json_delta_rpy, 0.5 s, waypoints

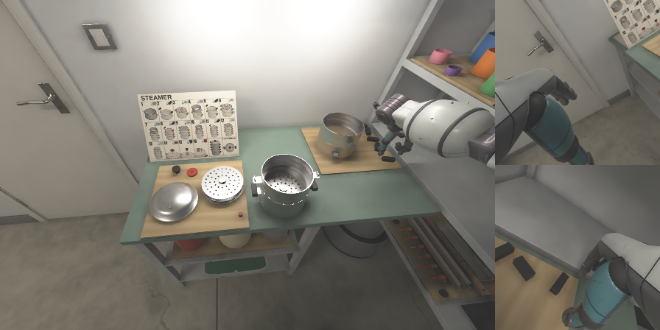R 725 -722 88, -1 -2 -100, -11 -99 2, 41, tips 22 15 153, 21 100 155, 9 54 93. L 498 664 263, 0 0 -100, -100 0 0, 119, tips 21 14 152, 30 -130 154, 6 -130 154. Base. Head -8 47. Camera 184 -11 683, 68 -9 -73, -14 -99 0

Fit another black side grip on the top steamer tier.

{"right": {"position": {"x": 14.2, "y": -33.8, "z": -24.2}, "rotation": {"roll": 1.3, "pitch": -0.5, "yaw": -9.2}, "thumb": {"thumb_x": 0.0, "thumb_y": -0.3, "thumb_z": 0.0}, "index": {"index_x": 0.3, "index_y": 0.5, "index_z": 0.1}, "middle": {"middle_x": -0.5, "middle_y": 0.0, "middle_z": 0.1}}, "left": {"position": {"x": 0.3, "y": 0.0, "z": 0.1}, "rotation": {"roll": -0.1, "pitch": 0.0, "yaw": 0.0}}, "base": {"forward": 0.1, "left": 0.1, "turn_left": 0.0}}
